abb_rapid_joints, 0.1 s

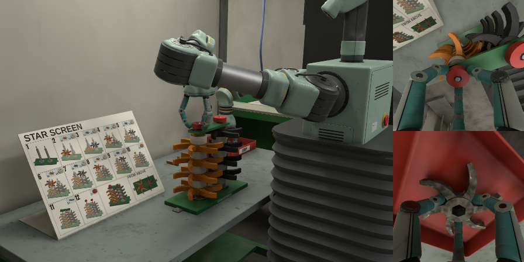R joints 86 26 -109 45 -103 86 -11, 646 -297 802, 0 0 -100, -100 -6 0, 58, tips 0 -38 146, 32 18 146, -32 19 146. L joints 113 51 -95 121 -109 114 -50, 401 230 1037, 0 0 -100, 12 -99 0, 41, tips 0 27 146, 25 -14 147, -25 -14 147. Torso joints 330. Base. Camera -348 1234 1331, 59 -77 -25, -80 -61 1
T_ROB_R: MoveAbsJ [85.5,26.1,-108.5,45.1,-103.2,86.4,-10.9], vmax, fine, tool0;
T_ROB_R: g_MoveTo 58.4;
T_ROB_R: Set_thumb [0.0,-37.6,146.0];
T_ROB_R: Set_index [31.8,18.3,146.1];
T_ROB_R: Set_middle [-32.3,18.6,145.8];
T_ROB_L: MoveAbsJ [112.8,50.9,-95.3,121.2,-109.0,113.9,-50.4], vmax, fine, tool0;
T_ROB_L: g_MoveTo 40.7;
T_ROB_L: Set_thumb [0.0,27.4,146.2];
T_ROB_L: Set_index [25.1,-14.3,146.7];
T_ROB_L: Set_middle [-24.9,-14.3,146.6];
Set_torso [330.0];
Set_base [0.0,0.0,0.0];

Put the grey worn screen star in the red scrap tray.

T_ROB_R: MoveAbsJ [85.6,26.3,-108.5,45.5,-103.2,86.3,-10.7], vmax, fine, tool0;
T_ROB_R: g_MoveTo 73.4;
T_ROB_R: Set_thumb [0.0,-44.6,146.0];
T_ROB_R: Set_index [38.6,22.5,146.1];
T_ROB_R: Set_middle [-38.9,22.7,145.8];
T_ROB_L: MoveAbsJ [114.0,50.9,-96.9,121.2,-108.0,112.7,-66.9], vmax, fine, tool0;
T_ROB_L: g_MoveTo 24.9;
T_ROB_L: Set_thumb [0.0,24.1,144.8];
T_ROB_L: Set_index [18.2,-10.6,143.7];
T_ROB_L: Set_middle [-18.0,-10.6,143.7];
Set_base [0.2,0.2,0.0];
